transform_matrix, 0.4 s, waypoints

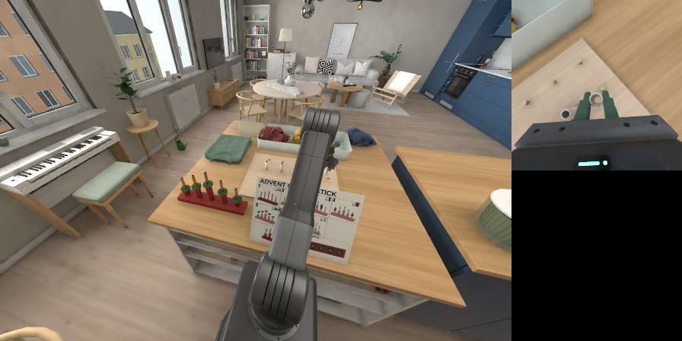R 788 -195 109, 44 -29 -85, -55 -84 0, 21. Base. Head 15 40. Camera -84 20 755, 74 19 -65, 25 -97 0
matrix: 0.707 -0.550 0.443 0.788 -0.468 -0.835 -0.290 -0.195 0.530 -0.002 -0.848 0.109; gripper: 0.021
base: 0.000 0.000 0.000
head: 0.256 0.700

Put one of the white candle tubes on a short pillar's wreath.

matrix: 0.748 -0.474 0.464 0.705 -0.402 -0.880 -0.251 -0.085 0.528 0.001 -0.849 0.160; gripper: 0.013
head: 0.253 0.700
